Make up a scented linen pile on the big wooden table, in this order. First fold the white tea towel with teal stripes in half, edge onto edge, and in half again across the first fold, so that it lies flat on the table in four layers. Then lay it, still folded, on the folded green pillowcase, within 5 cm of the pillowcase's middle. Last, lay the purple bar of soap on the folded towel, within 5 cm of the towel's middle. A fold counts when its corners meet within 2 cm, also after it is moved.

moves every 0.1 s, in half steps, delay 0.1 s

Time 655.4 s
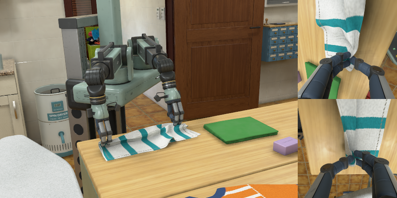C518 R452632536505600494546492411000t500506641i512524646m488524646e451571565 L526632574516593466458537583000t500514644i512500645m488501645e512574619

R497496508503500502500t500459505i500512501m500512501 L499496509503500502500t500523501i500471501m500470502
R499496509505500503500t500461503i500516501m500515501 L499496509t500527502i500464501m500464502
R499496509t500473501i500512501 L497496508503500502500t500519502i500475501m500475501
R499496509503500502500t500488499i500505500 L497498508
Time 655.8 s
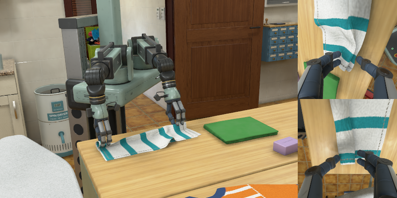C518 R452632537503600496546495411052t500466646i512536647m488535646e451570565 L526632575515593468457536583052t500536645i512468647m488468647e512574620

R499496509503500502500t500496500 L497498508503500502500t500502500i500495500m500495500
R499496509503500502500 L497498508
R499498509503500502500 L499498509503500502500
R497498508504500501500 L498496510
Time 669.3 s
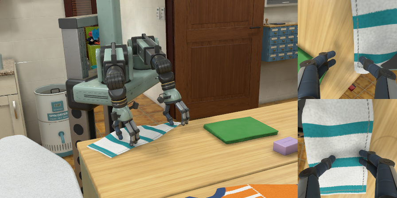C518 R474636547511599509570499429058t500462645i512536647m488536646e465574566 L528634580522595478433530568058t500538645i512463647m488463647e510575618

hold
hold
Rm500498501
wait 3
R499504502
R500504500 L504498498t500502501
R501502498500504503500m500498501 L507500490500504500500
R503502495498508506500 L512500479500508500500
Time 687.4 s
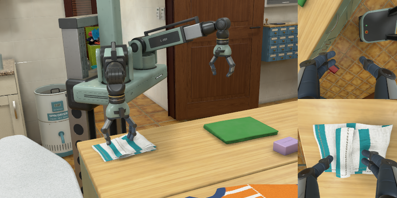C518 R469631536500600500589500546070t500456646i512543647m488543647e466569560 L591600657500600500418500557058t500538646i512463647m488463647e572545671

R509498504
R509498504
R509498504
R508498506
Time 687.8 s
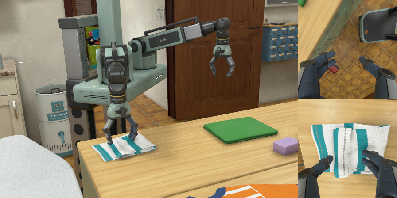C518 R470630536500600500589500546070t500456646i512543647m488543647e468569561 L591600657500600500418500557058t500538646i512463647m488463647e572545671

R507496505
R507496505
R508496503
R509498504
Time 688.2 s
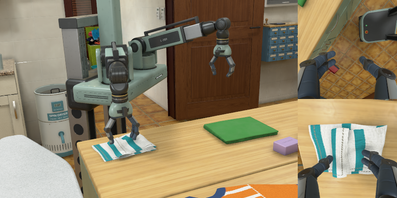C518 R471630537500600500589500546070t500456646i512543647m488543647e469569562 L591600657500600500418500557058t500538646i512463647m488463647e572545671

R508498506
R508498506
R508498506
R508500503
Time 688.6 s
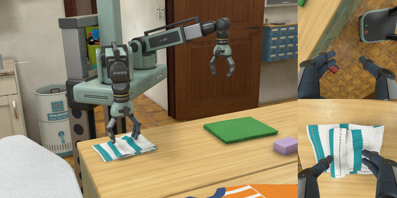C518 R473630538500600500589500546070t500456646i512543647m488543647e470569562 L591600657500600500418500557058t500538646i512463647m488463647e572545671

R508508503
R503518502
R497522500
R489518495
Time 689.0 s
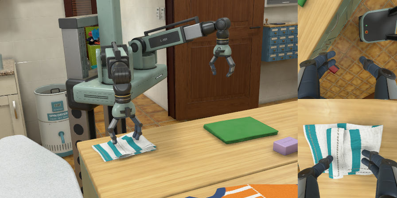C518 R474632538500600500589500546070t500456646i512543647m488543647e470571563 L592600657500600500418500557058t500538646i512463647m488463647e572545671

R478510489
R470502484
R464498482
R462498481
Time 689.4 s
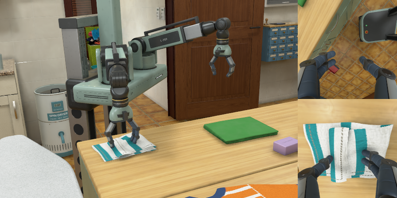C518 R469634536500600501589500546070t500456646i512543647m488543647e466572560 L592600657500600500418500557058t500538646i512463647m488463647e572545671

R462498481
R462498481
R464496482
R464496482
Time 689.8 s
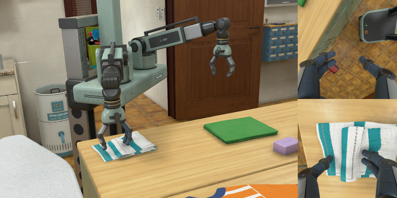C518 R462634532500600501589500546070t500456646i512543647m488543647e461572557 L591600657500600500418500557058t500538646i512463647m488463647e572545671

R462496481
R461494480
R459492478
R459492478
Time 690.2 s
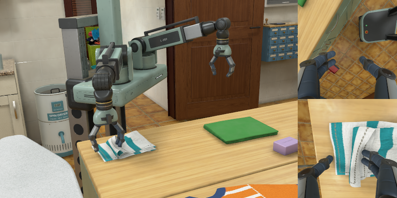C518 R454634528500600501589500546070t500456646i512543647m488543647e455572553 L591600657500600500418500557058t500538646i512463647m488463647e572545671

R459492478
R459492478
R459492478
R459494478
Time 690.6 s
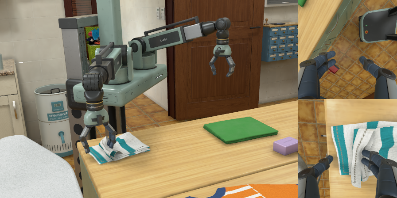C518 R447632524500600501589500546071t500456646i512543647m488543647e449571549 L591600657500600500418500557058t500538646i512463647m488463647e572545671

R461494480
R459492481
R461490480
R462486481
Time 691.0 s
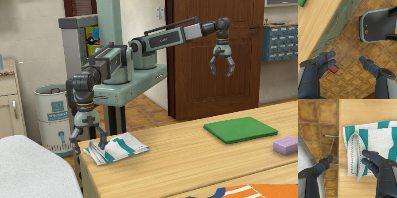C518 R440632521500600501589500546071t500456646i512543647m488543647e443570545 L591600657500600500418500557058t500538646i512463647m488463647e572545671

R470470484
R481452492
R505440503
R530442516
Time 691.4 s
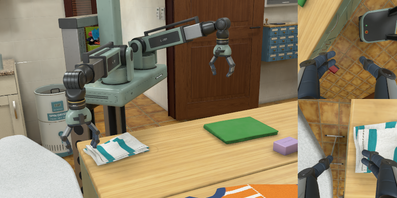C518 R435626518500600500589500546071t500456646i512543647m488543647e440565543 L591600657500600500418500557058t500538646i512463647m488463647e572545671

R559450531
R577460540
R587464547
R592468547
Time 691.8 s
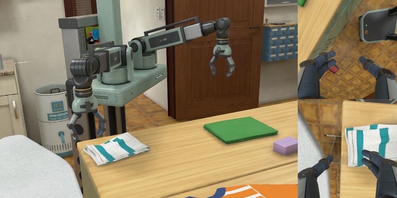C518 R446617523499600500589500546071t500456646i512543647m488543647e450558549 L591600657500600500418500557058t500538646i512463647m488463647e572545671

R590468549
R585470545
R559478531
hold
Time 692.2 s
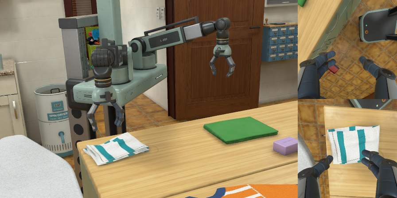C518 R462612532499600500589501546070t500456646i512543647m488543647e462555557 L592600657500600500418500557058t500538646i512463647m488463647e572545671

R508496503
hold
hold
R529514518500496500500t500505500i500495500m500495500
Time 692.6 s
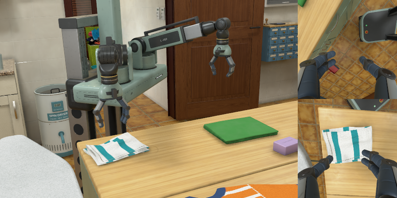C518 R463611533500600500589500546070t500456646i512543647m488543647e462554557 L591600657500600500418500557058t500538646i512463647m488463647e572545671

R559532534500492500500
R582544547500488500500t500505500i500495500m500495500
R583546549500486500500t500501500i500499500m500499500
R572550543500488500500t500509499i500493499m500493499
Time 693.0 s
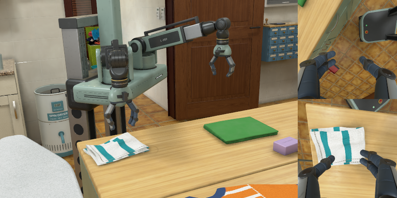C518 R475618539499600500586500552061t500460646i512539647m488538647e472560564 L592600657500600500418500557058t500538646i512463647m488463647e572545671

R556556535502490501500t500503500i500497500m500498500
R536560523t500510498i500492499m500492499
R518560510t500498500i500501500m500501500
R505552503
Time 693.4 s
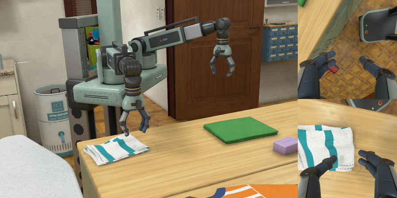C518 R483629544498600501583501555049t500467645i512533646m488533646e478568568 L592600657500600500418500557058t500538646i512463647m488463647e572545671

R502542501
R499532502
R500524500498500499500
R500514500
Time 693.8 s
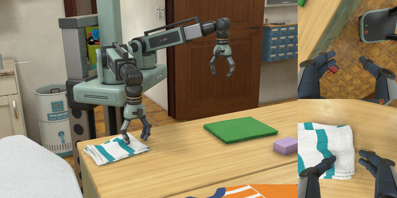C518 R483637544499600501583500555056t500463645i512536646m488536646e478574568 L592600657500600500418500557058t500538646i512463647m488463647e572545671

R500506500
hold
hold
R498502499501500498500t500504500i500495500m500495500
R497502498
